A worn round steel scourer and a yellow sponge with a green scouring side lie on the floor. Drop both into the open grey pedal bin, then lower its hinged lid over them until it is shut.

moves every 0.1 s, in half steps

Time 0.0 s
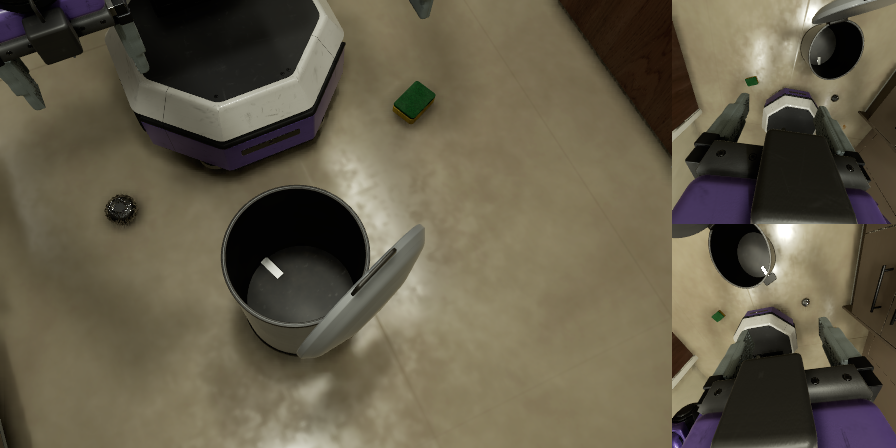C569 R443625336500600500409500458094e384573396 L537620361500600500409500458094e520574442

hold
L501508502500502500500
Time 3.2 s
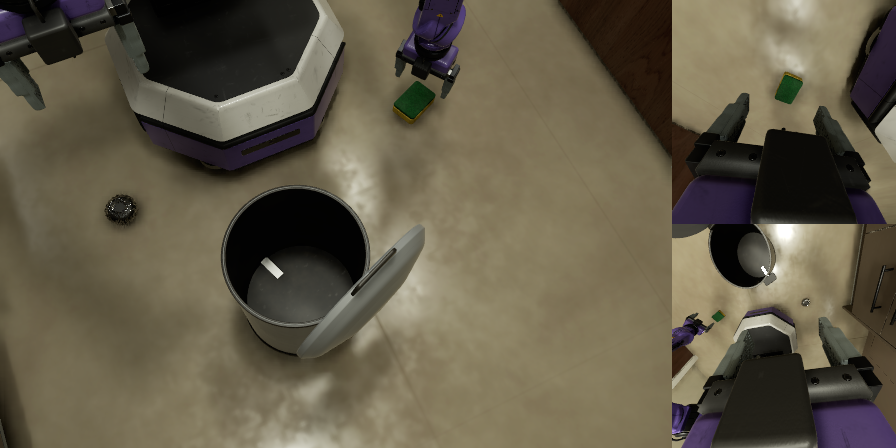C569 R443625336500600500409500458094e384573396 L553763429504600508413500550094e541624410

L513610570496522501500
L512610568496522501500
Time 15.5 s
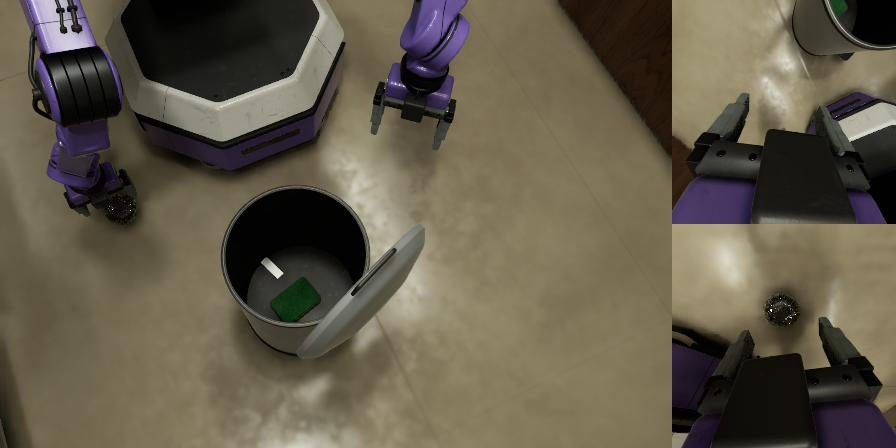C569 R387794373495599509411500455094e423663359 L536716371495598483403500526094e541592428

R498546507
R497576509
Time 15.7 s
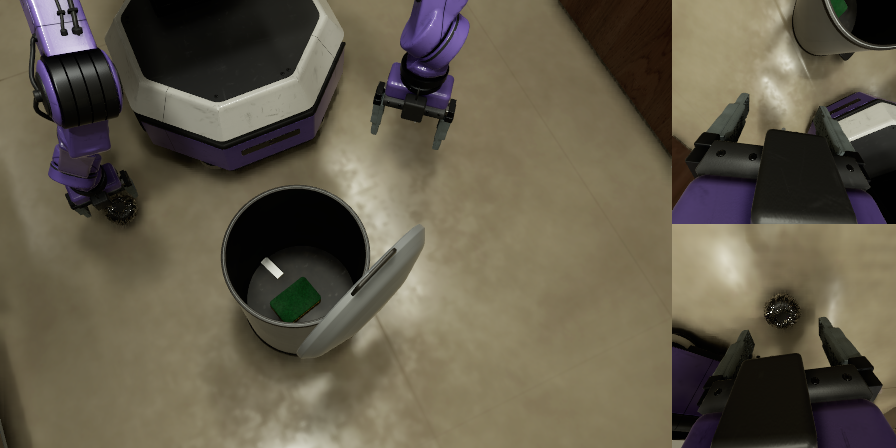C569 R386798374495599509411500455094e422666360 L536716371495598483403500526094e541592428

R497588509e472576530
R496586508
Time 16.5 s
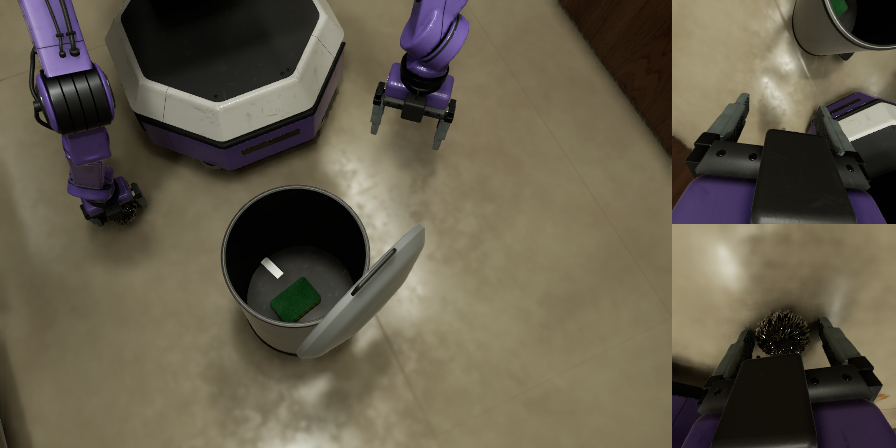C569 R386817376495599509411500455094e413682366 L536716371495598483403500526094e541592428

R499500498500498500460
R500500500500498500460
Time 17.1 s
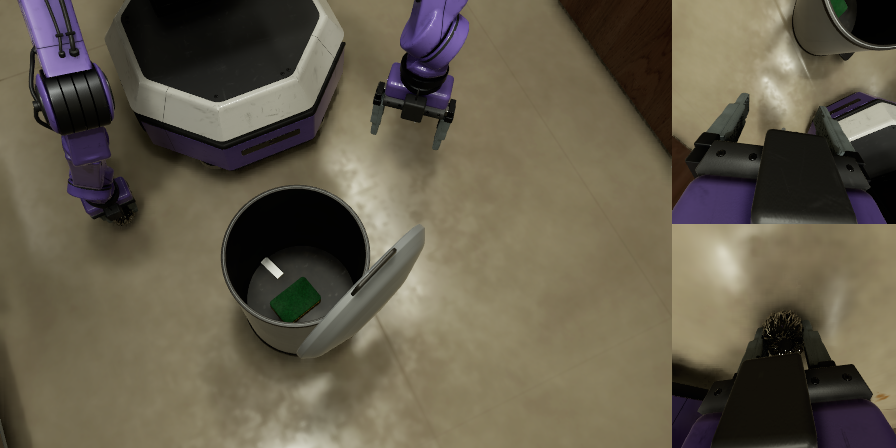C569 R386817375495599509411500455049e413682366 L536716371495598483403500526094e541592428

R500486500
R504466499
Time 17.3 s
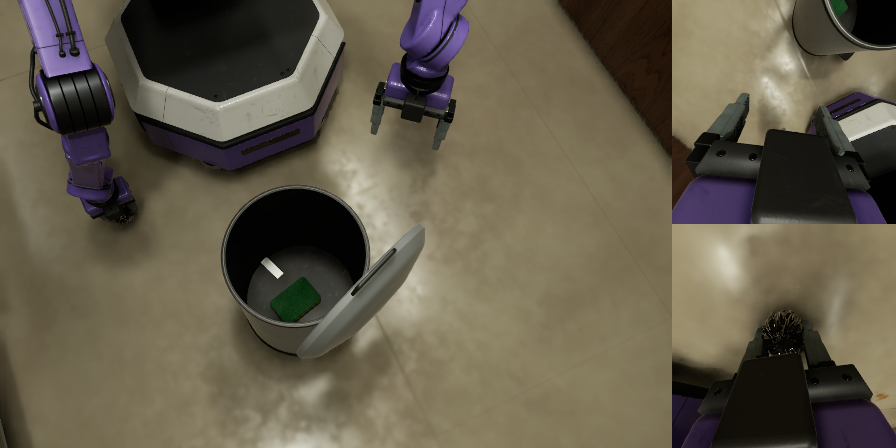C569 R386816375495599509411500455049e413681366 L536716371495598483403500526094e541592428

R515436493
R528410489
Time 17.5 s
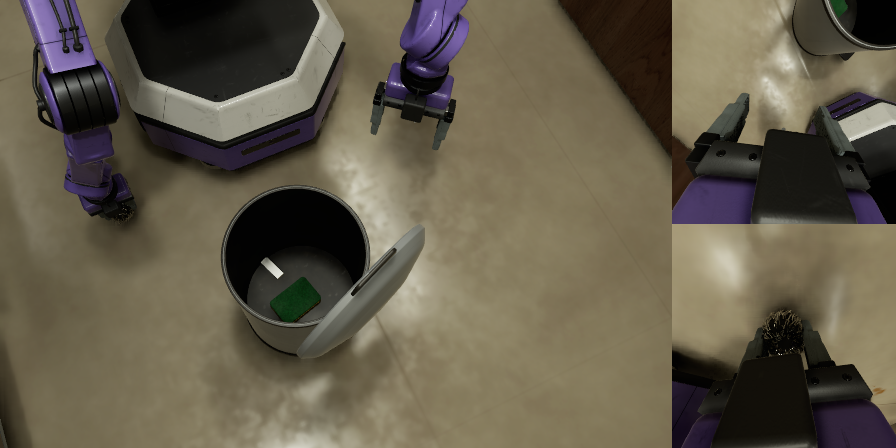C569 R387810375495599509411500455049e417678364 L536716371495598483403500526094e541592428

R542394480
R552388474
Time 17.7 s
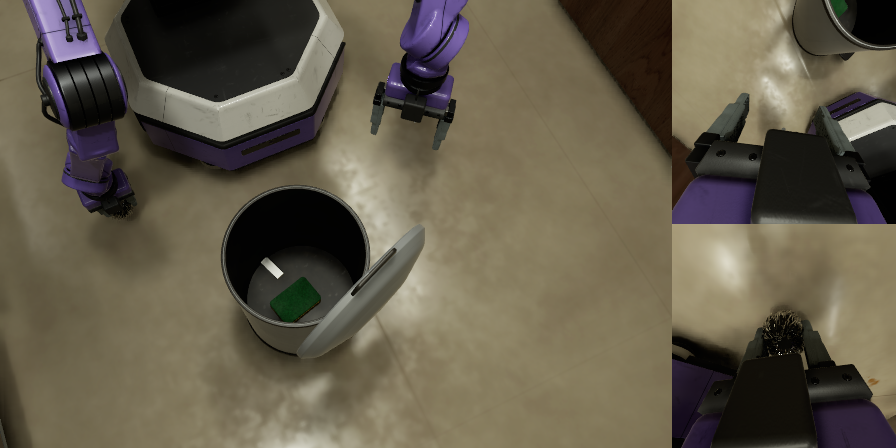C569 R391800373495599509411500455049e422670362 L536716371495598483403500526094e541592428

R563392466498500501500
R570396462
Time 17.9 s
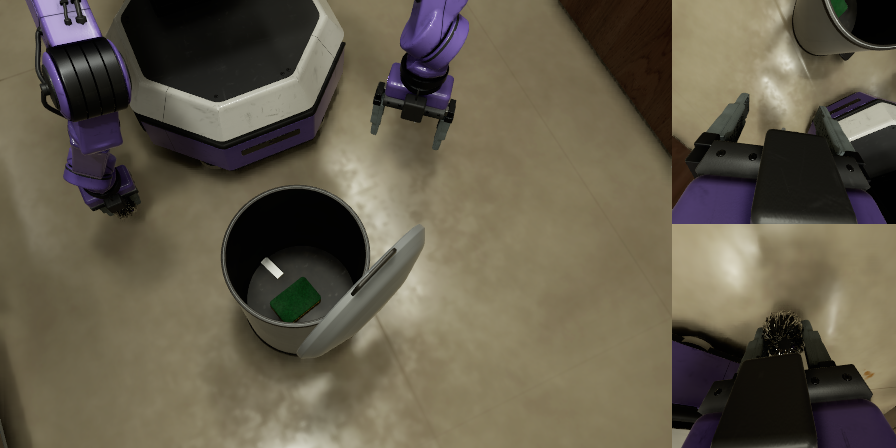C569 R396791370495600508411499455049e426660359 L536716371495598483403500526094e541592428

R576400462
R578402461
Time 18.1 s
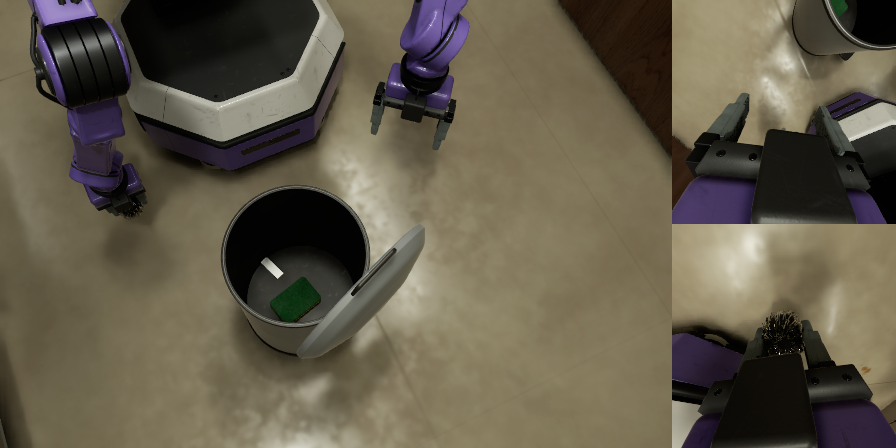C569 R401784367495600508411499455049e429650358 L536716371495598483403500526094e541592428

R580402461
R582400460
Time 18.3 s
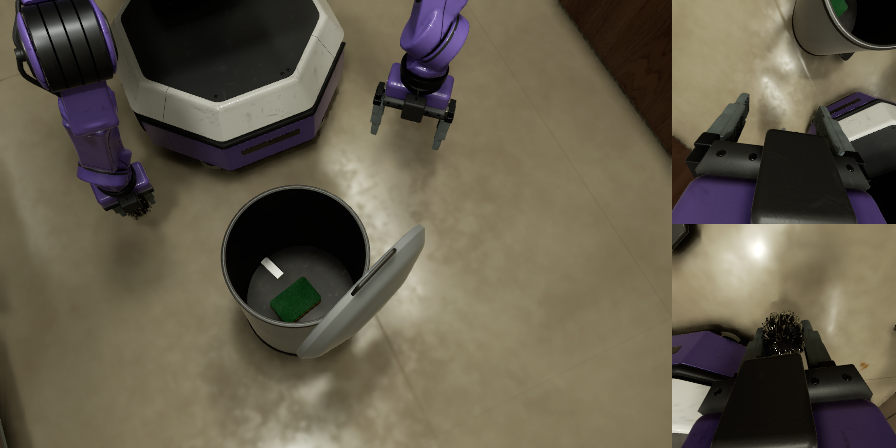C569 R409774363495600508411499455049e429639357 L536716371495598483403500526094e541592428

R582400460500498500500
R581400458
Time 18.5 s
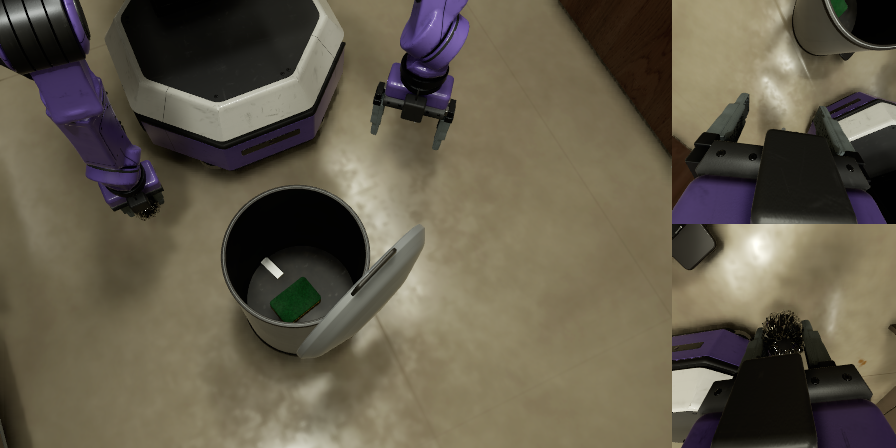C569 R416765360494600507411498455049e425629356 L536716371495598483403500526094e541592428

R579398459498500501500e418406496
R581398458e418416500
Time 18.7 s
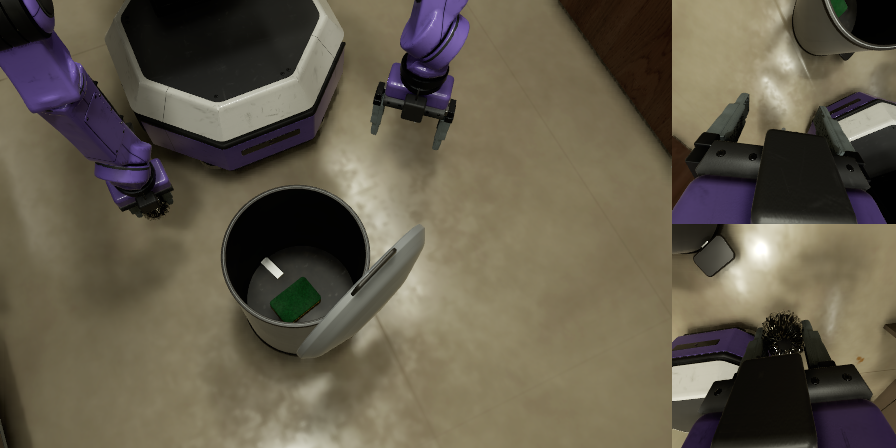C569 R423756356494600507411498455049e418620356 L536716371495598483403500526094e541592428

R580396461
R580396461499500498500
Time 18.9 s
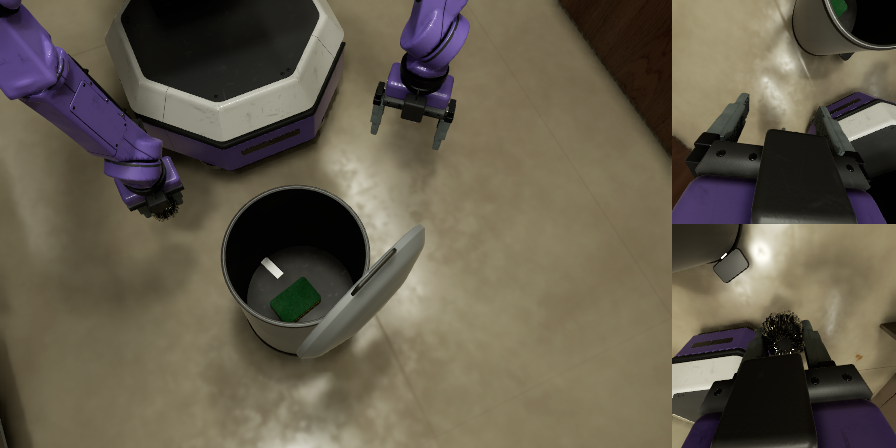C569 R430747352494600506411498455049e412613356 L536716371495598483403500526094e541592428

R578396461
R578396461497500497500
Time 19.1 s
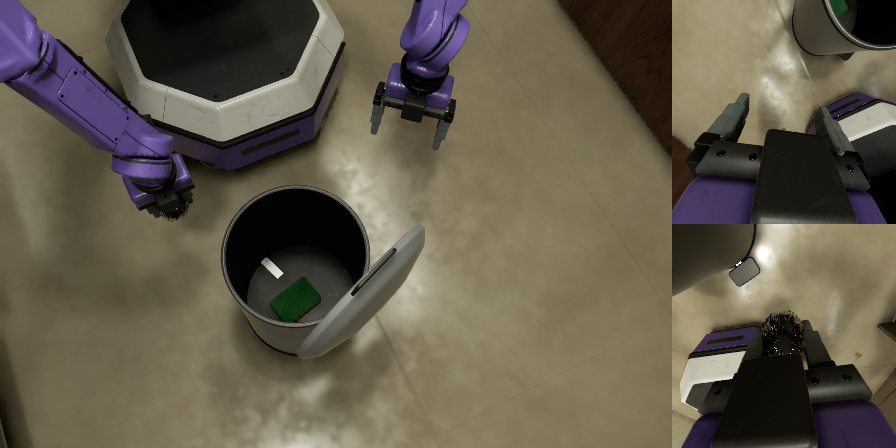C569 R435741350495600506411498455049e408608358 L536716371495598483403500526094e541592428

R580398461
R582402460497500497500
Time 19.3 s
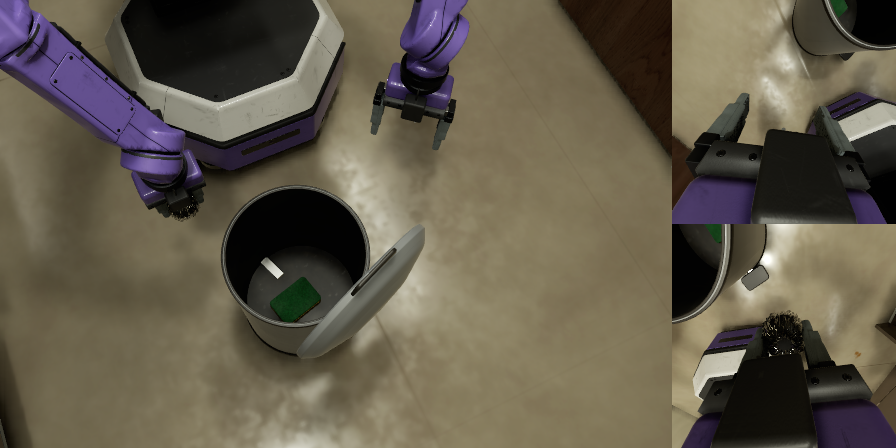C569 R441732347495600505411498455049e407603360 L536716371495598483403500526094e541592428

R591412457497500497500e498478513
R599428454496500495500e513494506
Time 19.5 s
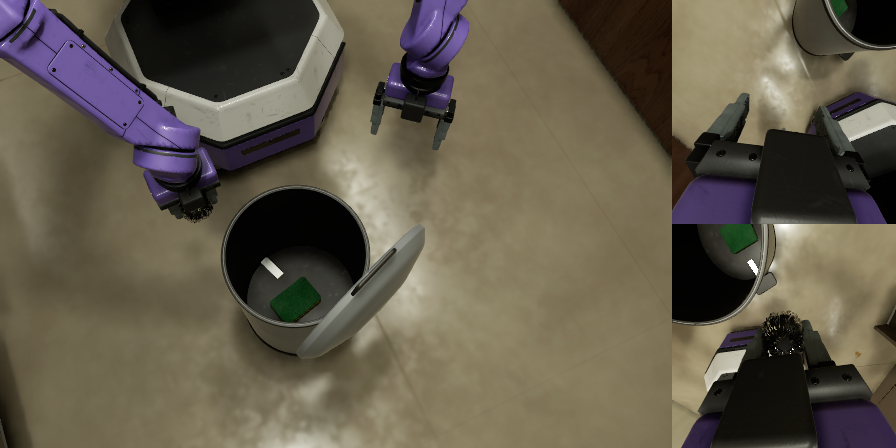C569 R451722342497600504411499455049e406601361 L536716371495598483403500526094e541592428

R609456453496500495500e537516498
R614486451494500496500e558536491
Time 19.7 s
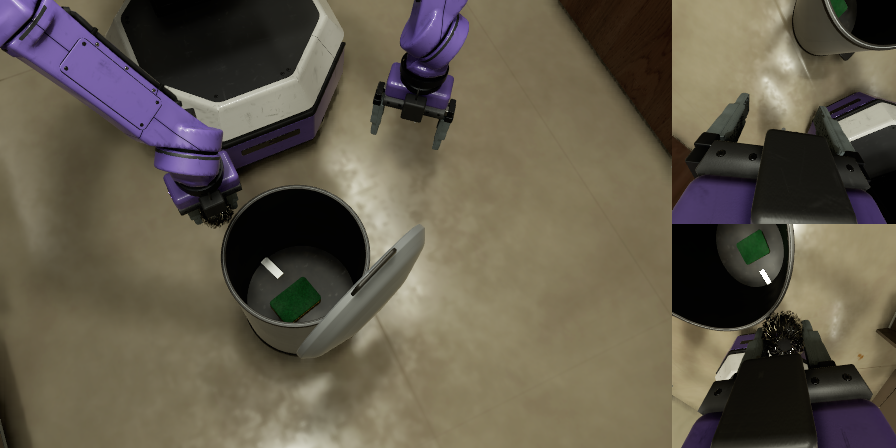C569 R460718338498600502411499455049e409601362 L536716371495598483403500526094e541592428

R617520453e576560487
R614544456494500496500
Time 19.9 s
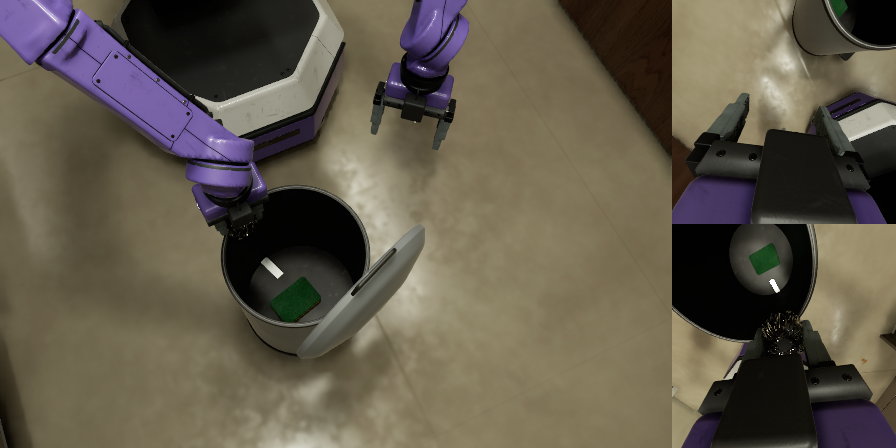C569 R470720334498600501411499455049e415606360 L536716371495598483403500526094e541592428

R602566460
R589578464
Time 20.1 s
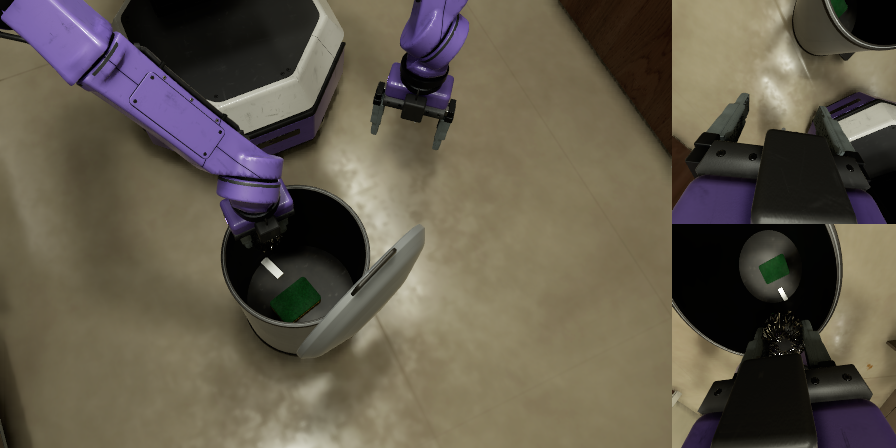C569 R479726330499600500411499455049e422613359 L536716371495598483403500526094e541592428

R568582471497500497500
R548576480
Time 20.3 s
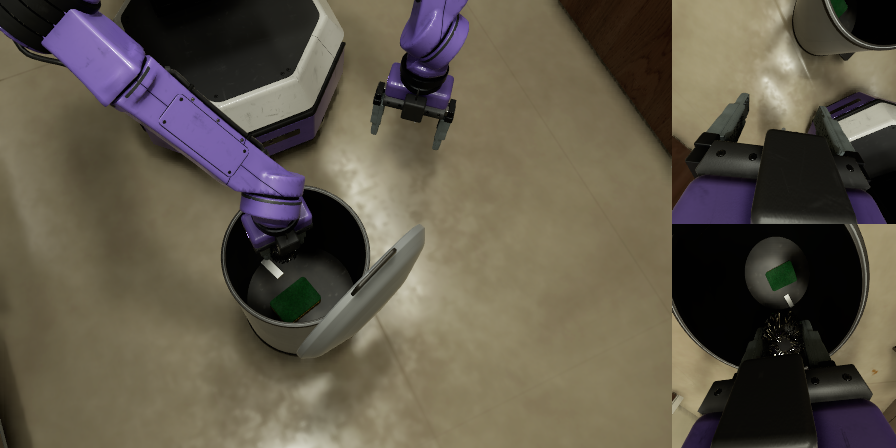C569 R485733328500600500411500455049e428622359 L536716371495598483403500526094e541592428

R527560487
R515542493
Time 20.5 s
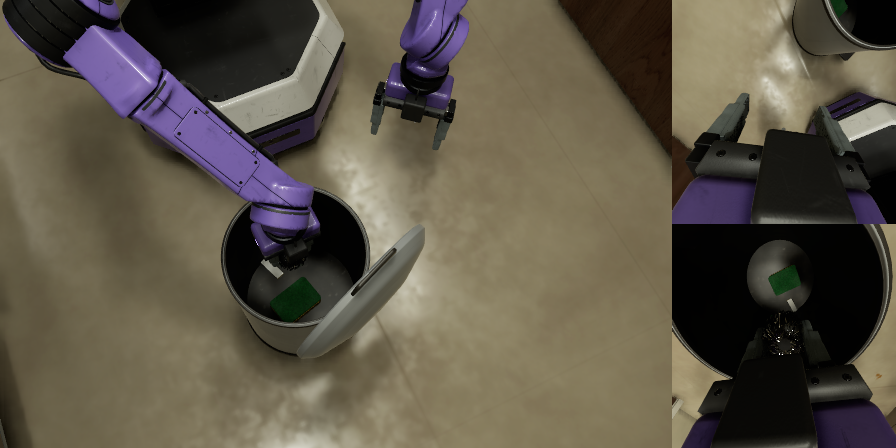C569 R487738327500600500411500455049e431628359 L536716371495598483403500526094e541592428

R505522496
R501510497497500499500
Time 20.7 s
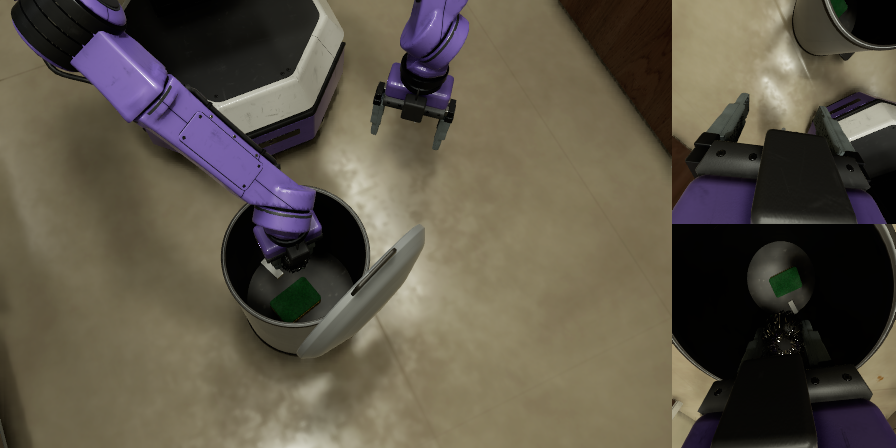C569 R488740326500600499411500455049e432631359 L536716371495598483403500526094e541592428

hold
hold
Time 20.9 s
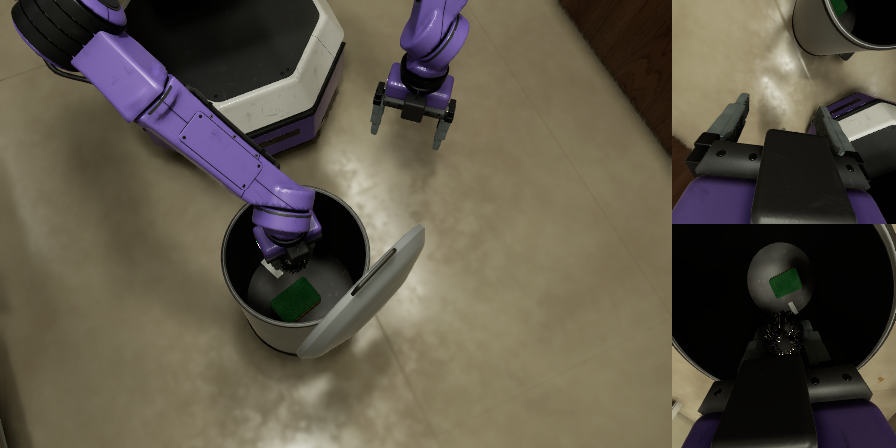C569 R488740326500600499411500455049e432631359 L536716371495598483403500526094e541592428

hold
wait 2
R500500500500500500540
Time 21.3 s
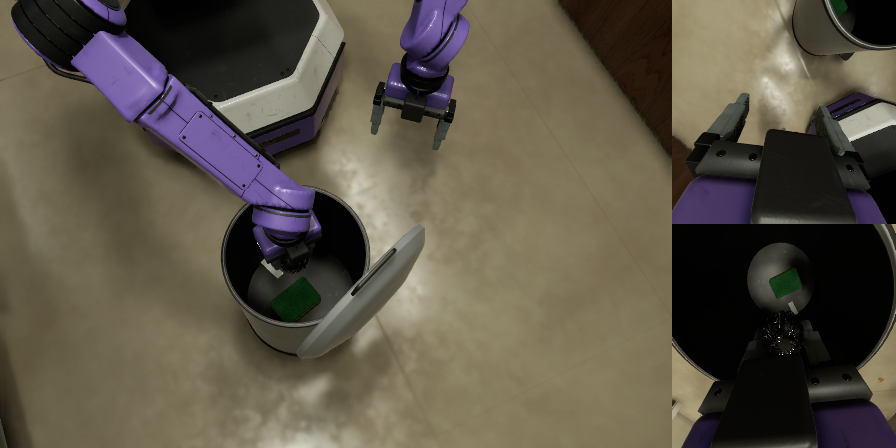C569 R488740326500600499411500455049e432631359 L536716371495598483403500526094e541592428

R500500500500500500540
R500500500500500500539
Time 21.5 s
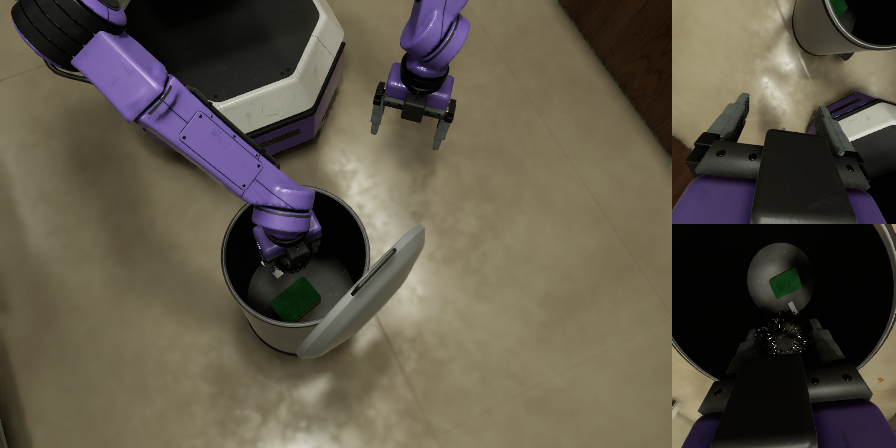C569 R488740326500600499411500455070e432631359 L536716371495598483403500526094e541592428

hold
hold
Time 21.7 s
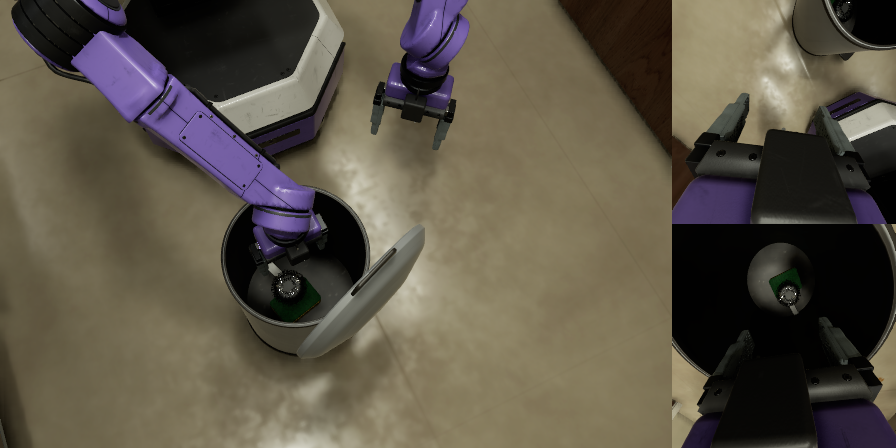C569 R488740326500600499411500455094e432631359 L536716371495598483403500526094e541592428

hold
R500496500
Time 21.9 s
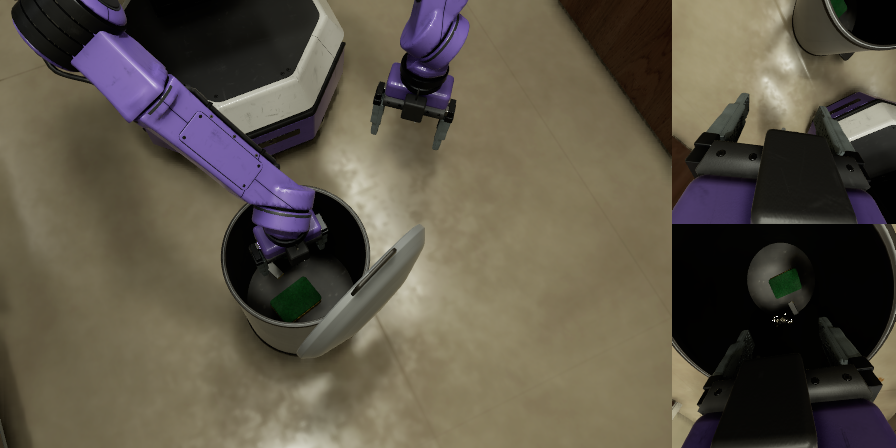C569 R488740326500600499411500455094e432631359 L536716371495598483403500526094e541592428

R500482500499502498500
R502462499501506496500
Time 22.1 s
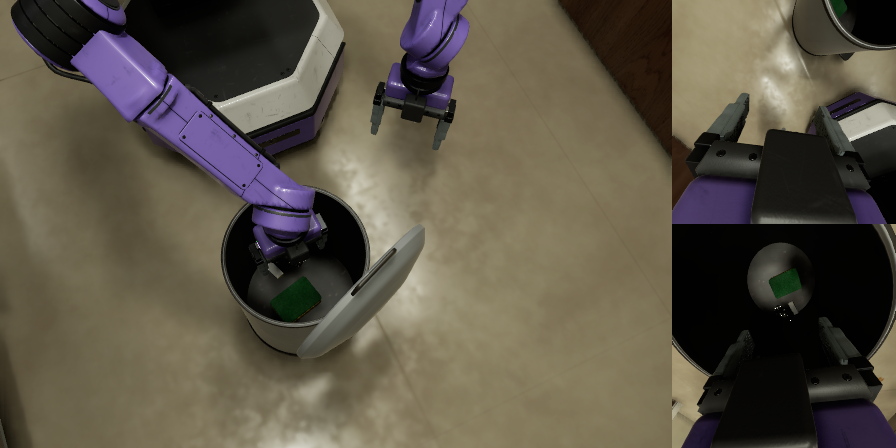C569 R488740326500600499411500455094e432630359 L536716371495598483403500526094e541592428

R506430494502516487500e468448492
R509406491502524480500e453436491
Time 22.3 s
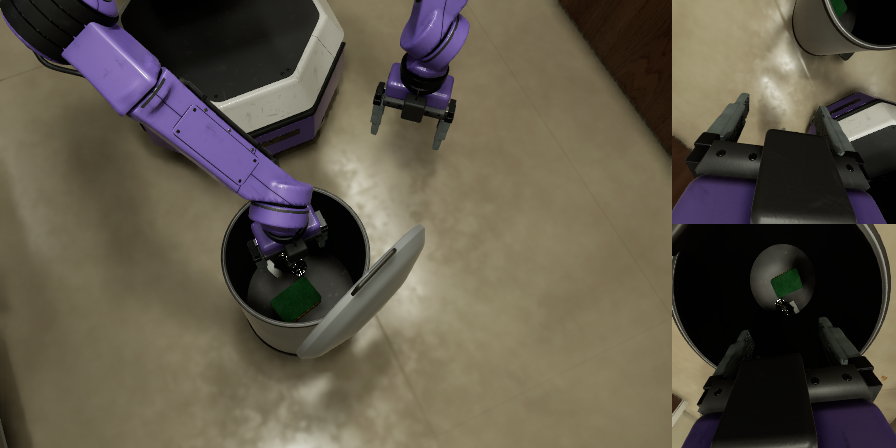C569 R488735326503600499409502458094e430626359 L536716371495598483403500526094e541592428

R514396485503530476500e447432492
R516400484504534473465
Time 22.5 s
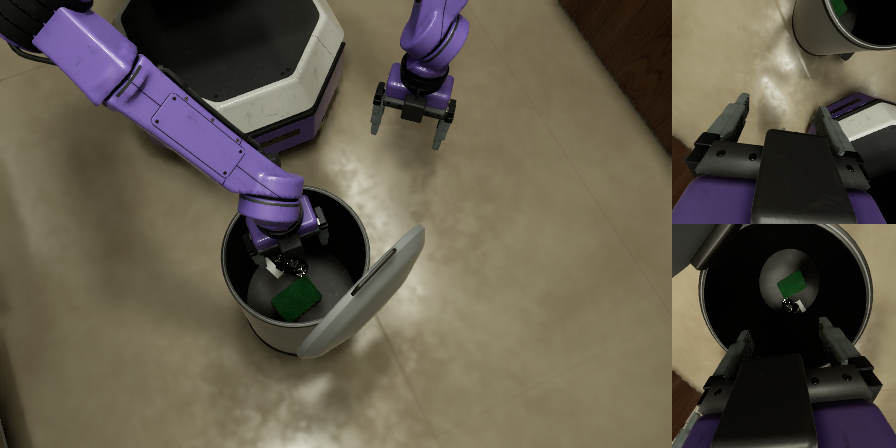C569 R489726325510599499406509466094e426620358 L536716371495598483403500526094e541593428

R517408482506536473500
R518414479506536473500
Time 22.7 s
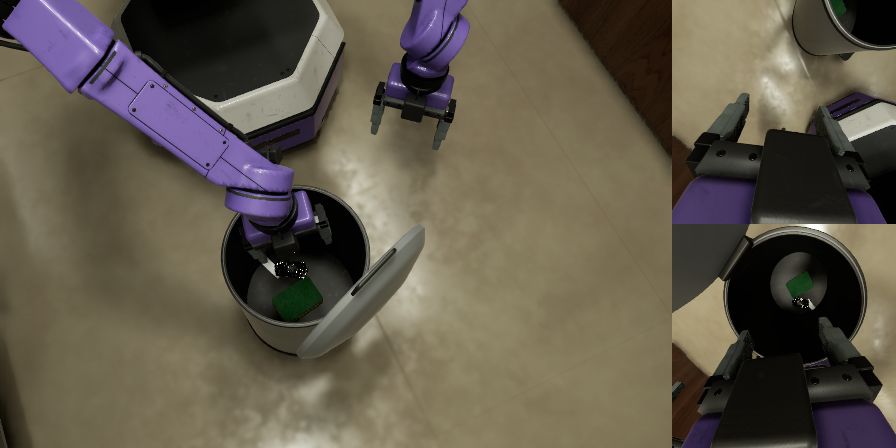C569 R491717323518598498404517477094e421614358 L536716371495598483403500526094e541592428

R518416479504536473500
R520414477503536472500
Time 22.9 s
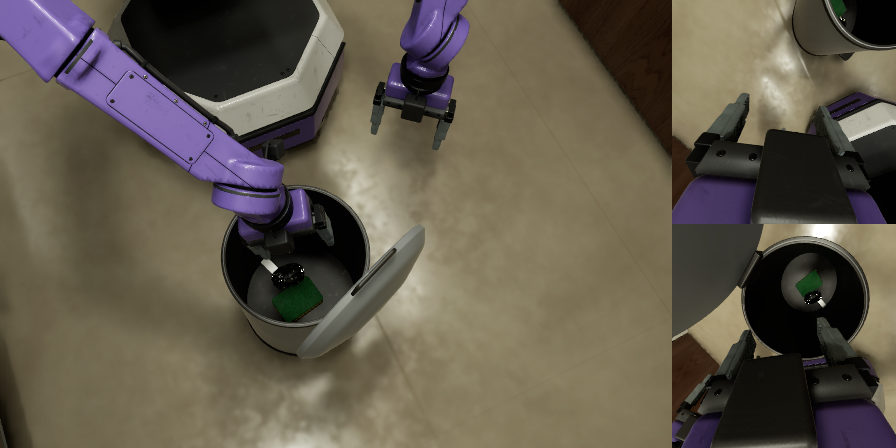C569 R492710321526597497404525488074e418610359 L536716371495598483403500526094e541592428

R518412479503536472500
R520410477506536473500
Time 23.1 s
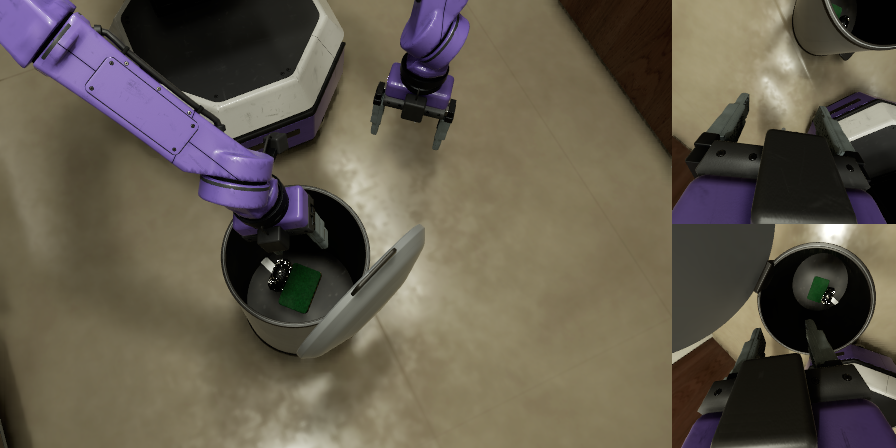C569 R494702320534594494406534498059e415606360 L536716371495598483403500526094e541592428

R520408477506536473500
R520404477506536473500
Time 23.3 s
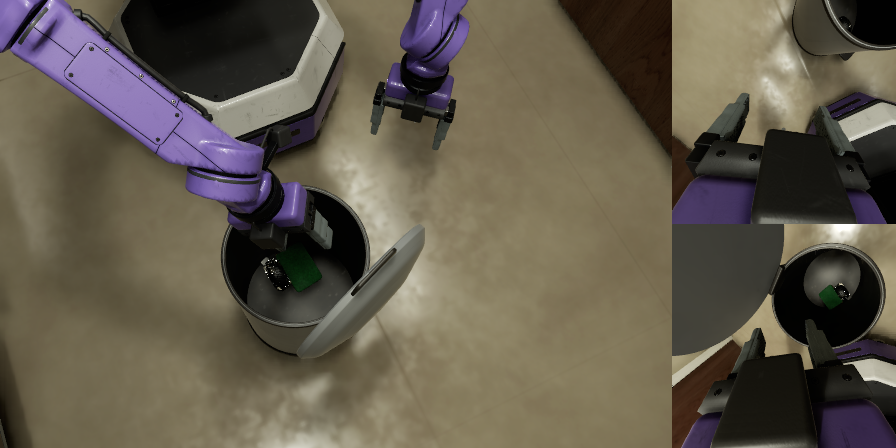C569 R496694318540591492409541509059e412603361 L536716371495598483403500526094e541592428

R519398475506536473500e465464516
R518394473506536473500
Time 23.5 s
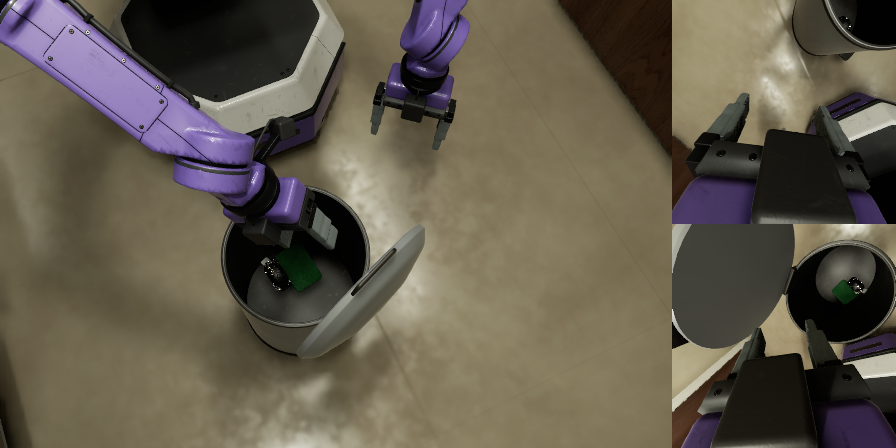C569 R497688316545589489413546517059e409599363 L536716371495598483403500526094e541592428

R518394473505534471500
R518396471505534471500
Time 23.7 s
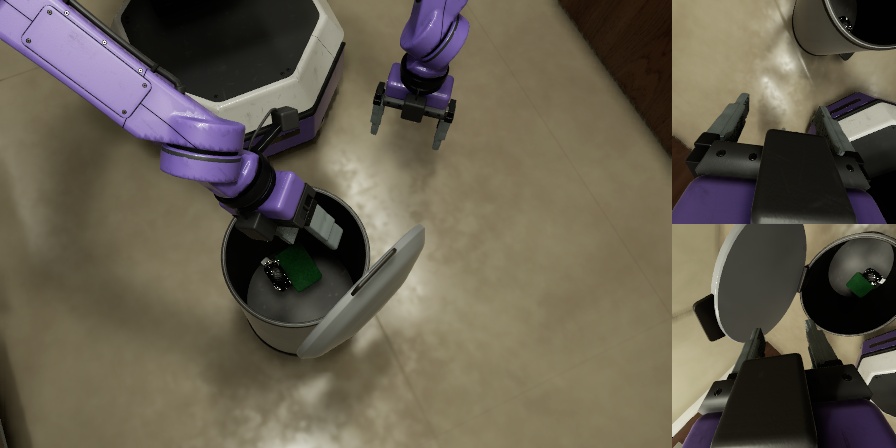C569 R499677313552584485422555530059e406596364 L536716371495598483403500526094e541592428

R520402470505534471500
R521414468503532472500
